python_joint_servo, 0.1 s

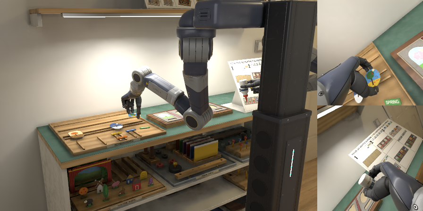R joints -23 -61 38 122 7 10 109, 347 -333 1001, 83 52 -22, 53 -85 0, 33, tips 15 22 124, 23 70 125, 6 70 125, -10 42 57, -22 41 53. L joints -39 25 55 100 -8 -79 -21, 517 221 899, 0 0 -100, -100 0 0, 54, tips 16 -11 125, 24 -80 125, 6 -80 125, -10 -42 57, -22 -42 52. Torso joints 626. Base. Camera -711 851 1337, 82 -51 -28, -53 -85 -1
right.servo_j([-0.397, -1.066, 0.658, 2.135, 0.121, 0.173, 1.894])
right.gripper.move(0.033)
right.move_thumb(0.015, 0.022, 0.124)
right.move_index(0.023, 0.070, 0.125)
right.move_middle(0.006, 0.070, 0.125)
right.move_ring(-0.010, 0.042, 0.057)
right.move_little(-0.022, 0.041, 0.053)
left.servo_j([-0.676, 0.434, 0.963, 1.754, -0.145, -1.384, -0.371])
left.gripper.move(0.054)
left.move_thumb(0.016, -0.011, 0.125)
left.move_index(0.024, -0.080, 0.125)
left.move_middle(0.006, -0.080, 0.125)
left.move_ring(-0.010, -0.042, 0.057)
left.move_little(-0.022, -0.042, 0.052)
torso.move(0.626)
base.move(0.000, 0.000, 0.000)

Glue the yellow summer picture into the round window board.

right.servo_j([-0.398, -1.067, 0.659, 2.135, 0.121, 0.173, 1.894])
right.gripper.move(0.018)
right.move_thumb(0.016, 0.029, 0.123)
right.move_index(0.022, 0.065, 0.125)
right.move_middle(0.007, 0.066, 0.124)
right.move_ring(-0.010, 0.043, 0.057)
right.move_little(-0.021, 0.041, 0.053)
left.servo_j([-0.704, 0.426, 0.956, 1.760, -0.159, -1.381, -0.338])
left.gripper.move(0.039)
left.move_thumb(0.016, -0.019, 0.124)
left.move_index(0.023, -0.076, 0.125)
left.move_middle(0.006, -0.076, 0.124)
left.move_little(-0.021, -0.042, 0.052)
